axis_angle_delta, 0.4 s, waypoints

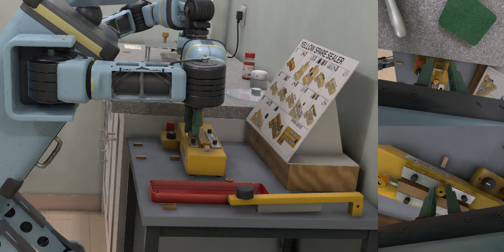R 432 25 88, 0 0 -100, -62 79 0, 19. L 452 259 187, 0 -1 -100, 100 -1 0, 29. Base. Camera 217 -1636 536, 12 96 -25, 99 -10 9

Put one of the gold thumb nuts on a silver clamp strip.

right position: 0.0 0.0 -0.1; rotation: 0.00 0.01 -1.00 52.7; gripper: 1.4
left position: 0.0 0.0 0.0
